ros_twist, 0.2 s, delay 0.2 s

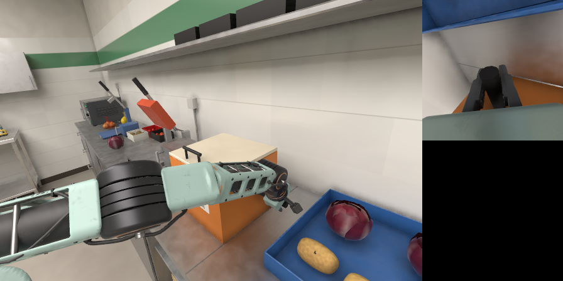R 860 -172 62, 51 12 -85, -86 0 -52, 22. Camera 324 -502 562, 56 75 -35, 78 -62 -10

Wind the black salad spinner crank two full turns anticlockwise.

twist: {linear: {x: -0.012, y: -0.001, z: 0.170}, angular: {x: 0.00, y: 0.00, z: 0.00}}
gripper: {position: 0.000}
